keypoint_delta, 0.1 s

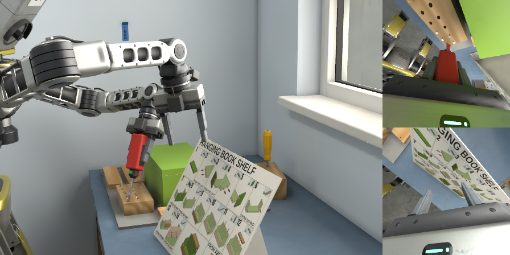R -17 306 1252, 16 99 5, 95 -15 -26, 72. L -175 445 1583, -27 84 -48, 88 0 -48, 42. Base. Camera 613, -1 22 98, 100 3 0

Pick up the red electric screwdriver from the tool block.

R500500500 L488488480503511523521512513 B500500500
